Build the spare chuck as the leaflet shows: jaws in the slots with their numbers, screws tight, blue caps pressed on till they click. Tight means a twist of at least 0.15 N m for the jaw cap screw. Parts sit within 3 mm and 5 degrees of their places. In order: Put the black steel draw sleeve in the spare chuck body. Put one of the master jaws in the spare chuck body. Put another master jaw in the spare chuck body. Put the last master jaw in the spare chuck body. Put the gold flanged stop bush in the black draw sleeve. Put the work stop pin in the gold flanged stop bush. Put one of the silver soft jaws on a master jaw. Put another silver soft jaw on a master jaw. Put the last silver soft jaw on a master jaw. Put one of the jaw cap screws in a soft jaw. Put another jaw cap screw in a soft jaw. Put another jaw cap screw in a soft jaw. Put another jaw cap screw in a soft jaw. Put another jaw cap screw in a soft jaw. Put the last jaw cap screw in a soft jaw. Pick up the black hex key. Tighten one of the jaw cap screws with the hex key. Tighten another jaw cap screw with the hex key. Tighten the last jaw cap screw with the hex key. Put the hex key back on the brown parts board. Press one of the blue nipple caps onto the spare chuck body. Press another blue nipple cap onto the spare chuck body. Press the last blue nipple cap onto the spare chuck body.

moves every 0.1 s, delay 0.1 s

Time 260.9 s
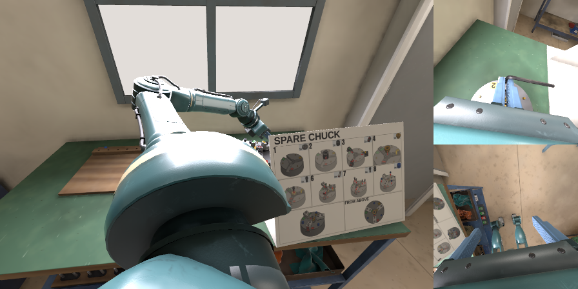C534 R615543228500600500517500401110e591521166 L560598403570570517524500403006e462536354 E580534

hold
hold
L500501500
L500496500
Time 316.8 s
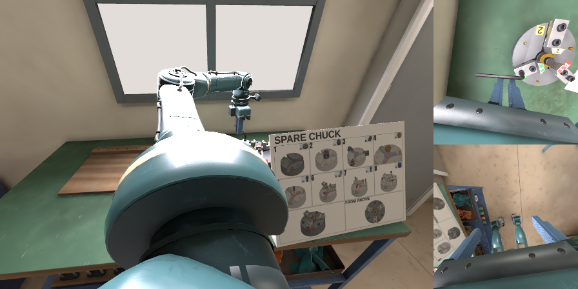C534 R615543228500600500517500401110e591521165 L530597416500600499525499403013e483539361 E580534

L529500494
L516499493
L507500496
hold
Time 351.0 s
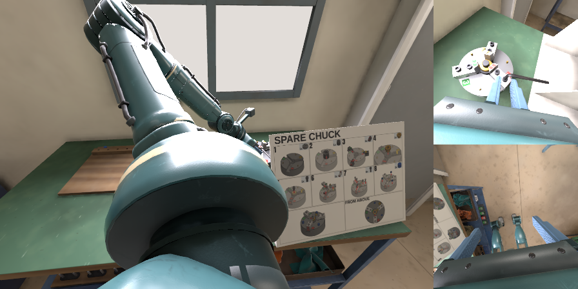C534 R615543228500600500517500401110e591521165 L542598380564571529538503408020e462503340 E580534

L506507503
L503504502
L501501501
hold
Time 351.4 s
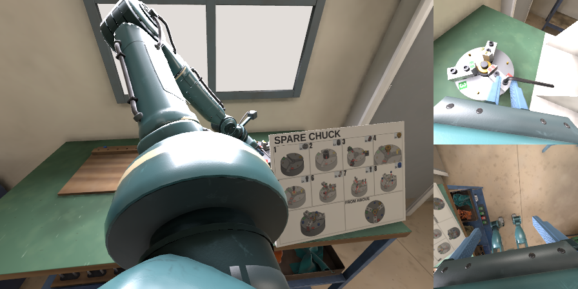C534 R615543228500600500517500401110e591521165 L543600381565571529538503408020e465503342 E580534

hold
L500500500500500500480
hold
hold
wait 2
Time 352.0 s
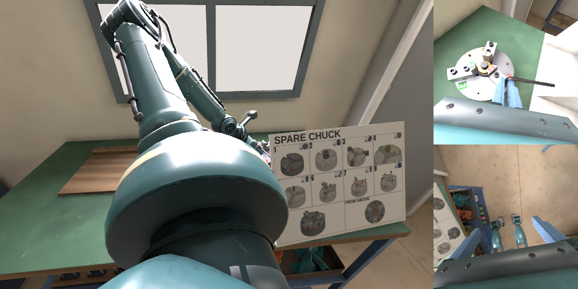C534 R615543228500600500517500401110e591521165 L543600381565571529538503408006e465503342 E580534

hold
L500499500
L499491500
L495484499499498502500
L476487498496492509500
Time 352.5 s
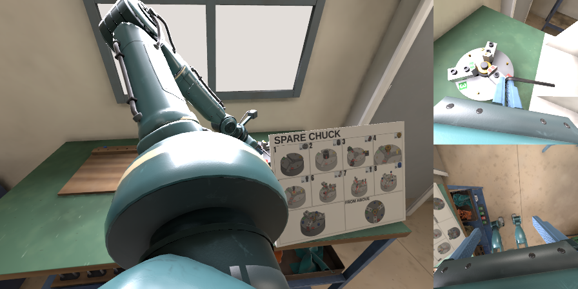C534 R615543228500600500517500401110e591521165 L543598381564571529539503408006e464501340 E580534

L456495496491487517500
L442505495487483521500
L434515494484480523500e514479486
L432519492481479523500
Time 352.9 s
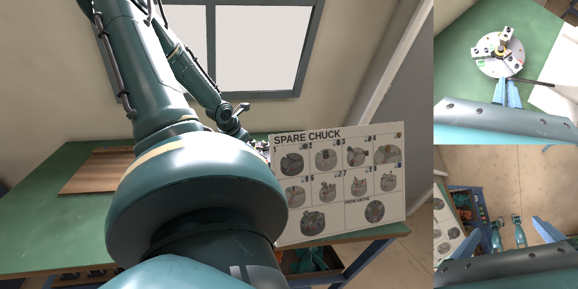C534 R615543228500600500517500401110e591521165 L522597380537589528557502418006e468489331 E580534

L432518491479478522500
L431516490477478521500e504505508
L432516489476479519500e503511514
L434516488474479516500e500518520
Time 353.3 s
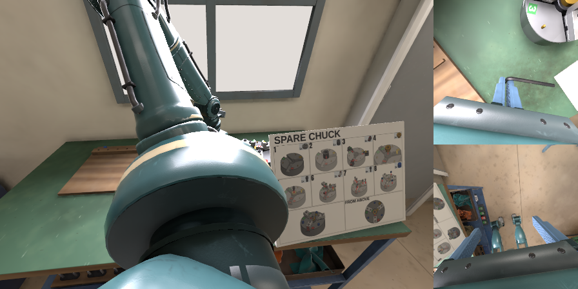C534 R615543228500600500517500401110e591521165 L492604375500600503580502440006e469491334 E580534

L435515488473479514500e498525524
L436514488472479512500e493534525
L437513487472479510500e482545523
L441512487473480507500e476552520
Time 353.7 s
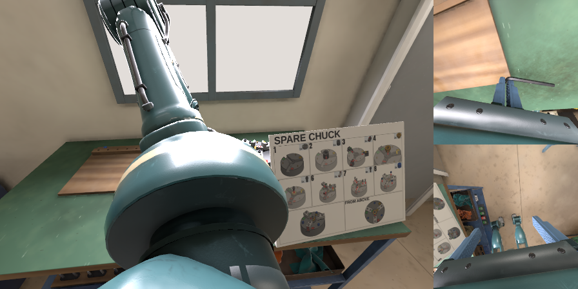C534 R615543228500600500517500401110e591521165 L464610370487591461595500468006e464505343 E580534

L447511489475483505500e479555517
L463510492481488503500e487547513
L478510495488493502500e494534508
L490507497494497501500e496520504
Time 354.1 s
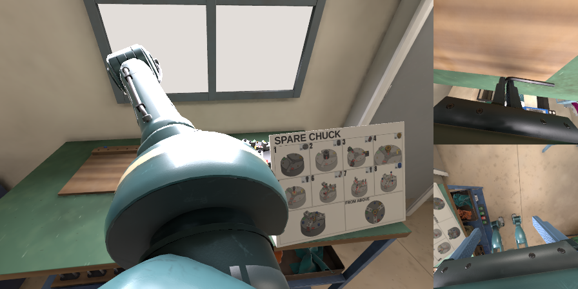C534 R615543228500600500517500401110e591521165 L445614366494573432600500491006e458525349 E580534

L497505499e497509500
Le498503499
hold
hold
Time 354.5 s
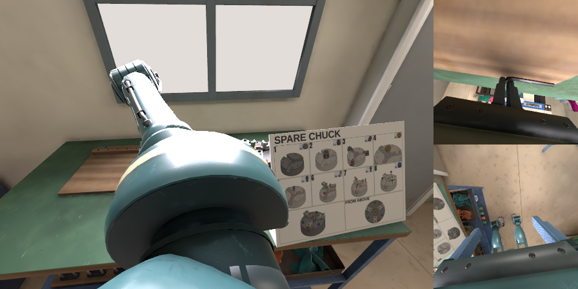C534 R615543228500600500517500401110e591521165 L443615366495570429600500493006e457527349 E580534

hold
hold
L499504501500500499500
L497508501e495508498
L498508500501500499500e493508498
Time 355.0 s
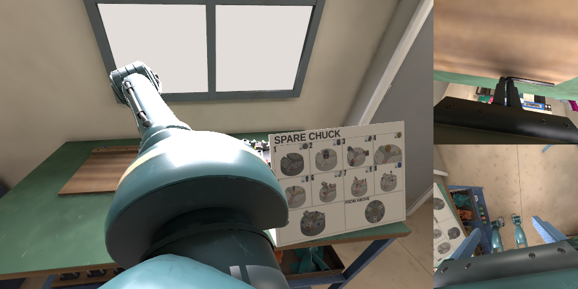C534 R615543228500600500517500401110e591521165 L443617366496570429600499493006e456529349 E580534

L498507500e495506498
hold
L499503500500501500500
hold
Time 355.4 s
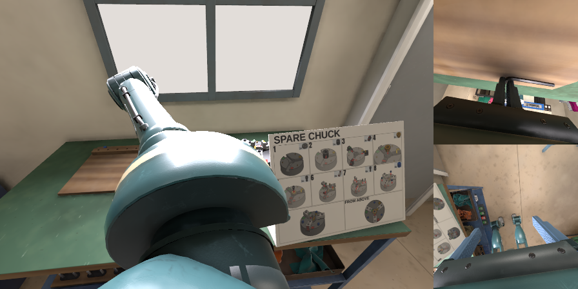C534 R615543228500600500517500401110e591521166 L442618366496571429600499493006e455530349 E580534

hold
L499503500501500500516
hold
hold
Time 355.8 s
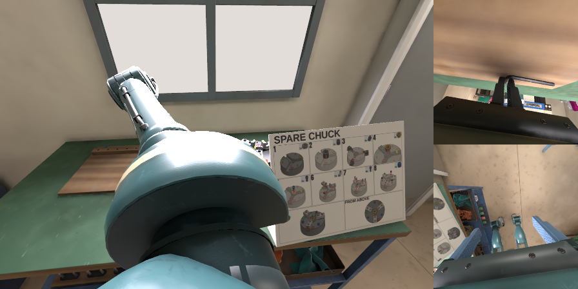C534 R615543228500600500517500401110e590521166 L443618366496571430600498493017e454530349 E580534

L497504500
L498503501
L498497505e496501498
L501491511501501500500e495501497
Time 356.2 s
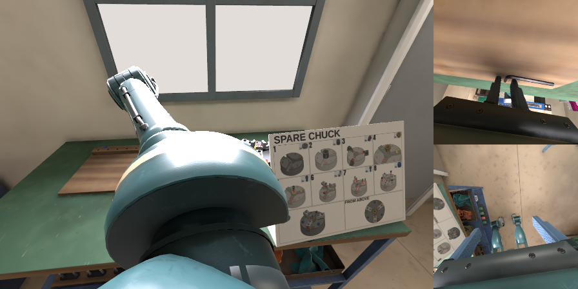C534 R615543228500600500517500401110e591521165 L442618367496571430600499492022e454531348 E580534

L515486517504502499500e500493498
L531485523509505499500e504485499
L543490529512507499500e507487501
L550496534514507499500
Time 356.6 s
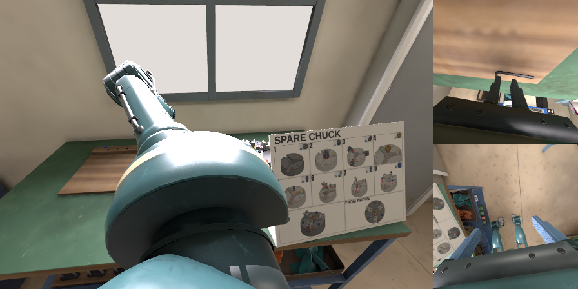C534 R615543228500600500517500401110e591521165 L454612377492579439599498485022e455527348 E580534

L553498535514507498500
L553498535514508497500
L553499535515508496500
L553498536515507496500
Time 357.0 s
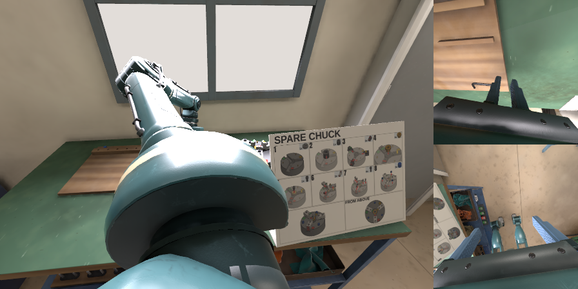C534 R615543228500600500517500401110e591521165 L478611392490590459596499473022e461527351 E580534

L554498536515507496500
L554498536514508496500
L554498536514508495500
L553498535514507494500
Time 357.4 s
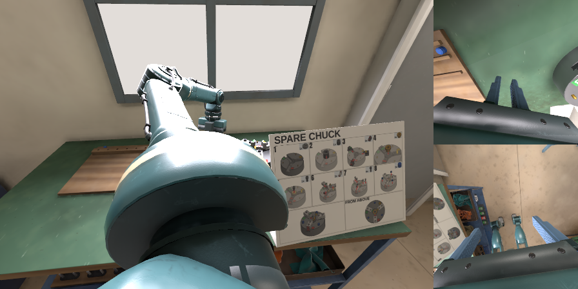C534 R615543228500600500517500401110e591521165 L502610408492598480593499462022e471532357 E580534

L551497533514507494500
L547497531513507495500
L535498523509505496500
L522499515506503497500
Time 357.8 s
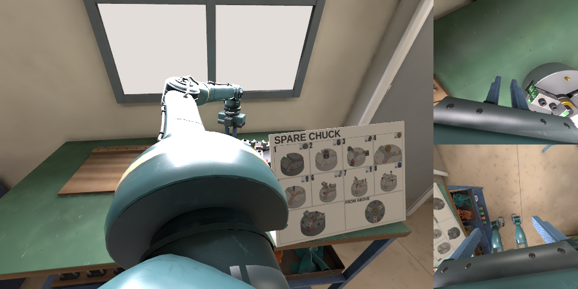C534 R615543228500600500517500401110e591521165 L521609420499600497589500454022e480539360 E580534

L510500507
L502500502
hold
hold
B500500501
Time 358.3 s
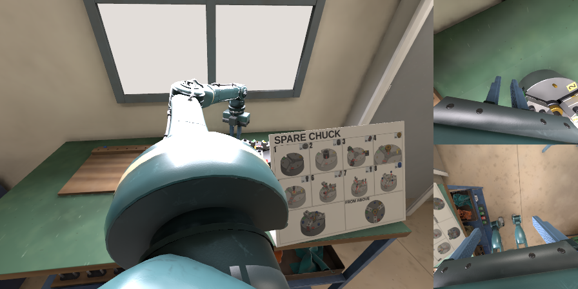C534 R615543228500600500517500401110e591521165 L524609422500600500588500453022e482541361 E580534

B500500510
B500500525
B501500542
B501501555
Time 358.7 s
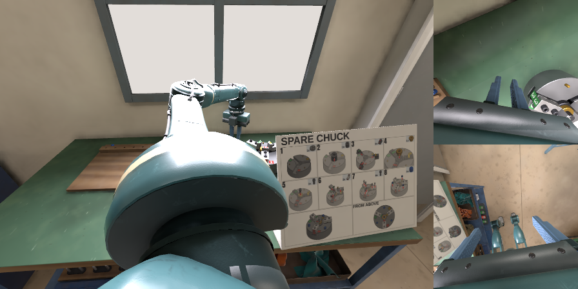C534 R615543228500600500517500401110e591521165 L524609422500600500588500453022e482541361 E580534

B501501562
B501501563
B501500558
B501500546
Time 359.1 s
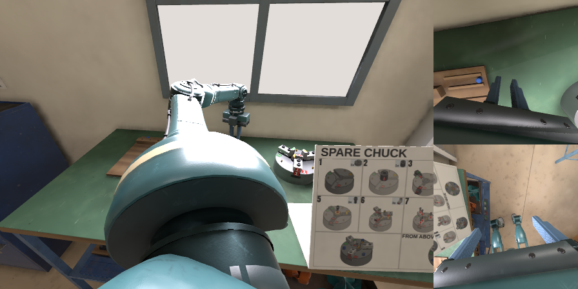C534 R615543228500600500517500401110e591521165 L524609422500600500588500453022e482540360 E580534

B501500531
B500500514
hold
hold
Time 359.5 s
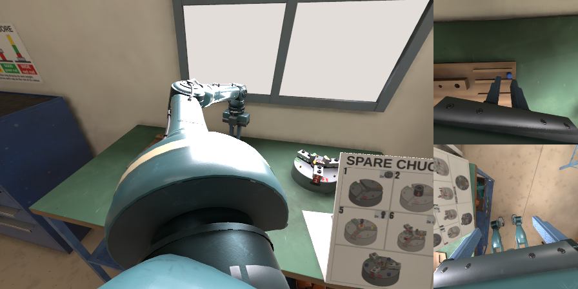C534 R615543228500600500517500401110e591521165 L524609422500600500588500453022e482540361 E580534

hold
hold
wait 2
L502500499
L505502497500501500500
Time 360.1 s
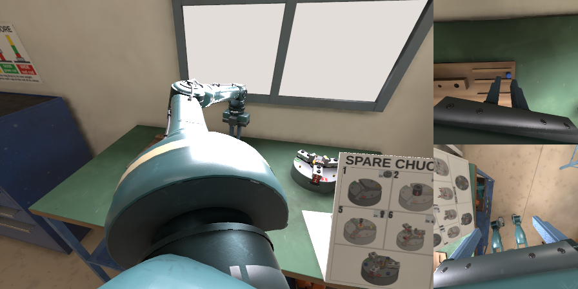C534 R615543228500600500517500401110e591521165 L524609422500600500588500453022e482541361 E580534

L505504497
L502507499
L501506500
L500503500
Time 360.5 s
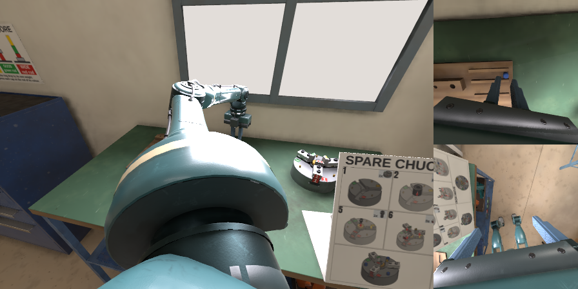C534 R615543228500600500517500401110e591521165 L526611421500600500588500452022e483541361 E580534

hold
hold
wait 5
L501500500
hold
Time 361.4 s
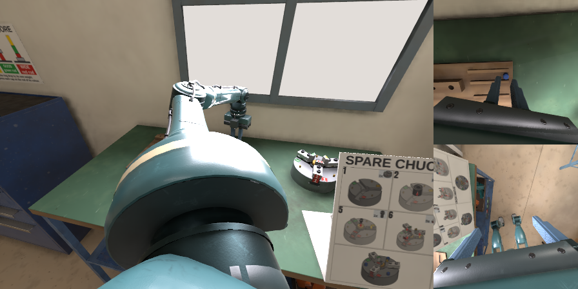C534 R615543228500600500517500401110e591521165 L526612421500600500588500452022e483541361 E580534

hold
hold
L500506500
L500512499
L500515499
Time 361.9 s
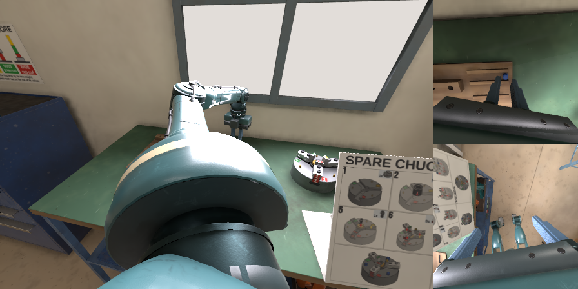C534 R615543228500600500517500401110e591521165 L526614421500600500588500452022e483542361 E580534

L500514500
L500508500
hold
L500500500
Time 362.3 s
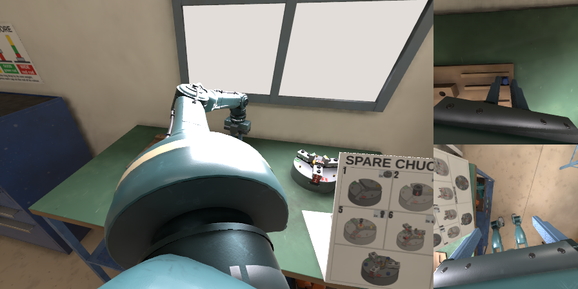C534 R615543228500600500517500401110e591521165 L526618421500600500588500452022e484543361 E580534

hold
L500500500500500501486
hold
hold
hold
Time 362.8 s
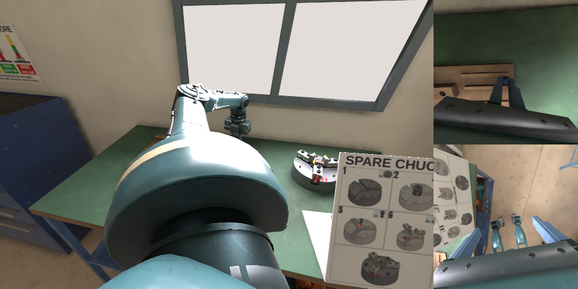C534 R615543228500600500517500401110e591521165 L526618421499600500588501452013e484543361 E580534

L500499500
L501492500
L504483499
L517476492
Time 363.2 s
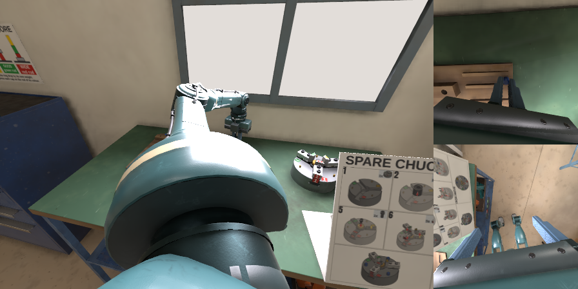C534 R615543228500600500517500401110e591521165 L527614421499600500588501452013e484542361 E580534

L533473485
L546479480
L554486477
L557490475
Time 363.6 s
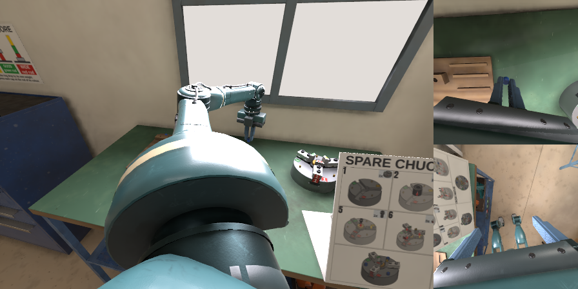C534 R615543228500600500517500401110e591521165 L545605412499600500588501452013e490545362 E580534

L557491475
L557491476
L557491476499500500500
L557491475e547507492
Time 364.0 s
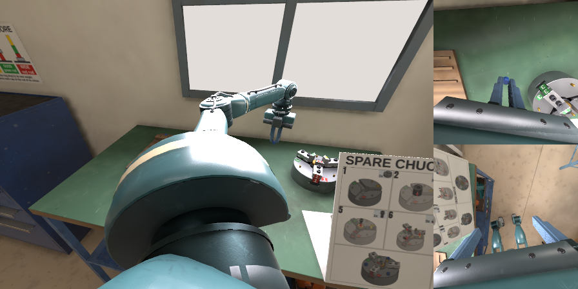C534 R615543228500600500517500401110e591521165 L570601401499600499588500452013e507552361 E580534

L556490475e548502489
L556490476e552498485
L555493477e553494480
L546503481
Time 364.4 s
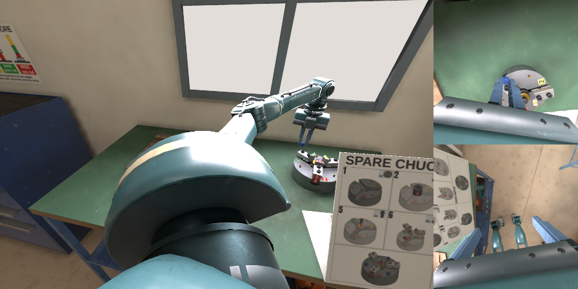C534 R615543228500600500517500401110e591521165 L595597390499600499588501452013e530551354 E580534

L532513486
L517516493
L506513498500500500500
L500507500
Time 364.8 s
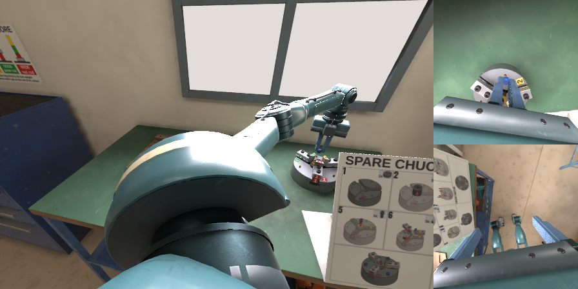C534 R615543228500600500517500401110e591521165 L604603386499600499588501452013e540552349 E580534

hold
L500500500
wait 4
L499502500
L498503500
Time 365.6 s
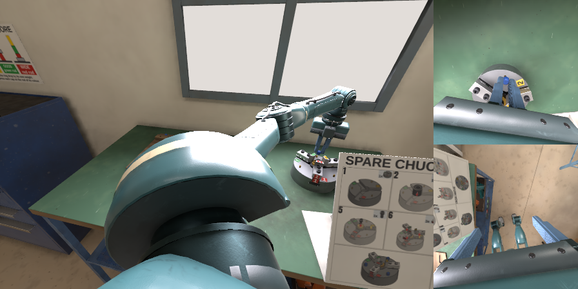C534 R615543228500600500517500401110e591521165 L604603386499600499588501452013e539553349 E580534

L499504500
L500505500
L500507500
L500507500
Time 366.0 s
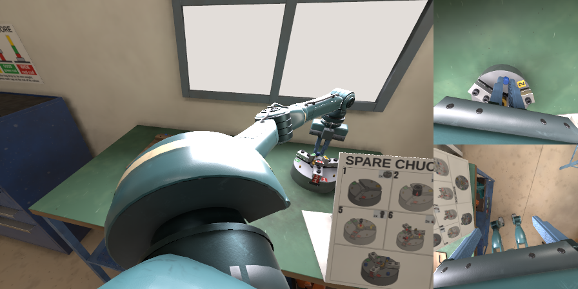C534 R615543228500600500517500401110e591521165 L603606386499600499588501452013e539554349 E580534

L500508500
L500509500
hold
L500507500500500500500
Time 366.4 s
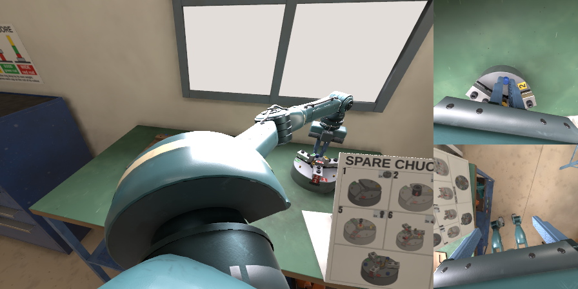C534 R615543228500600500517500401110e591521166 L603607387499600500588501452013e539555349 E580534

hold
hold
L500503500
L500500500
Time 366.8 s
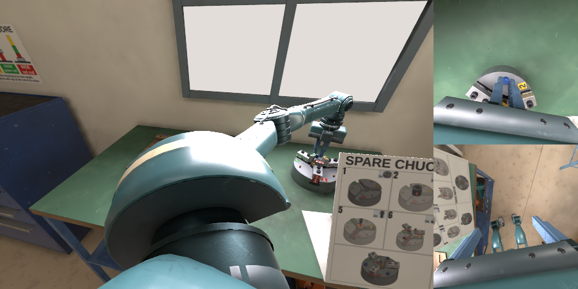C534 R615543228500600500517500401110e591521165 L603607387499600500588501452013e539555349 E580534

L500499500
hold
hold
L500499500500500500515
hold
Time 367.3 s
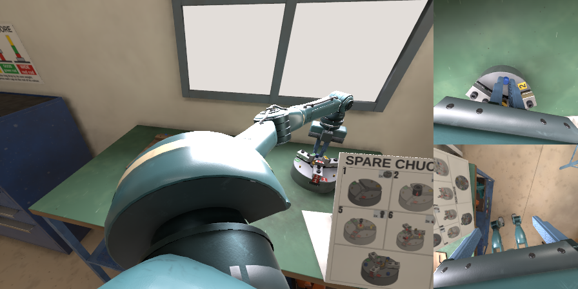C534 R615543228500600500517500401110e591521165 L603607386499600500588501452017e538555349 E580534

hold
hold
L500496500
L500488500
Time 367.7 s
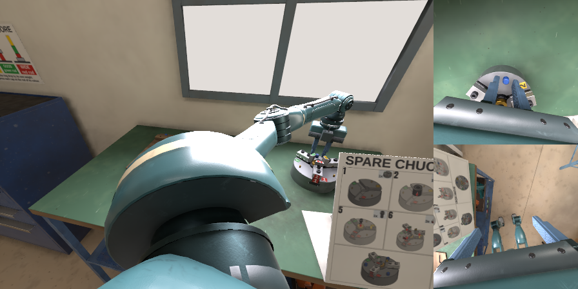C534 R615543228500600500517500401110e591521165 L603606386499600500588501452028e538554349 E580534

L493477501
L481468503
L465474506
L449492509
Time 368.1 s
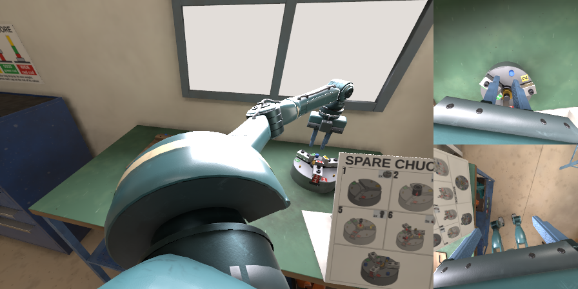C534 R615543228500600500517500401110e591521165 L595595388499600500588501452028e529552355 E580534

L440505511
L438509511
L439509510
L439508510
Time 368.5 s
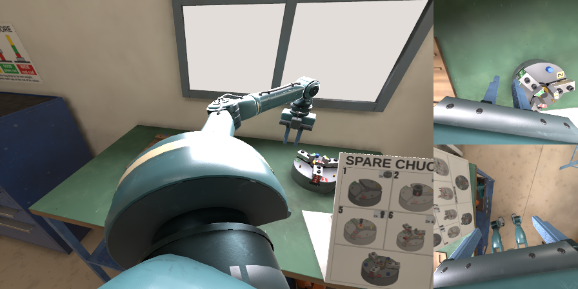C534 R615543228500600500517500401110e591521165 L569598393499600500588501452028e501550362 E580534

L438508510
L438509511e448469494
L439509511500501500500e453471489
L439508511
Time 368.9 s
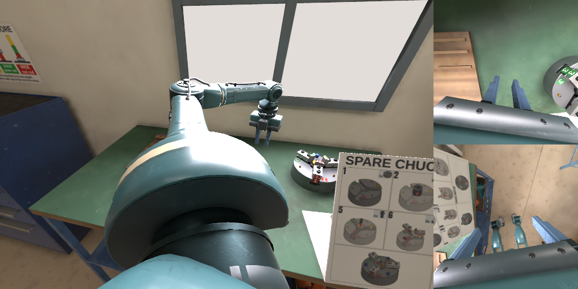C534 R615543228500600500517500401110e591521165 L542602398499600500587501451028e477537359 E580534

L439508510
L439508511
L439508511
L439508511
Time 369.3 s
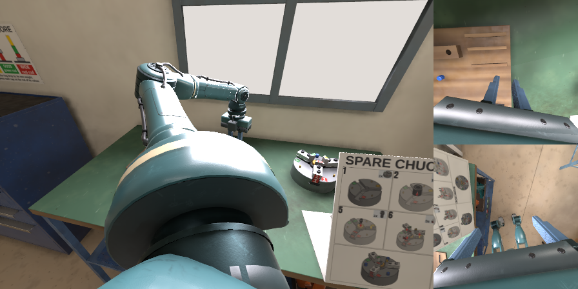C534 R615543228500600500517500401110e591521165 L515605403500600500587500451028e463527352 E580534

L439509511
L439509511
L441508510
L444507510500499500500
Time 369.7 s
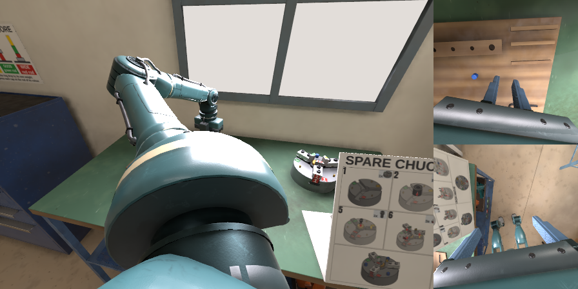C534 R615543228500600500517500401110e591521165 L488609408500600500587500451028e454525346 E580534

L455507508
L471508505500500500500
L486507503
L495505501
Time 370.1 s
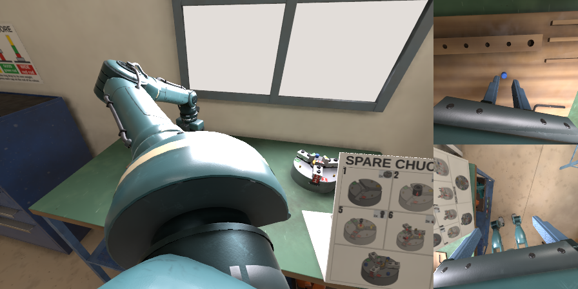C534 R615543228500600500517500401110e591521165 L474612410500600500587500451028e451527345 E580534

hold
L500501500
hold
hold
hold
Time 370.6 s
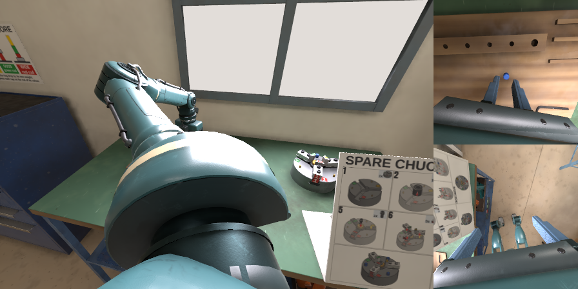C534 R615543228500600500517500401110e591521165 L474613410500600500587500452028e451527345 E580534

hold
L501506501
L502511502
L502514502
L500514500
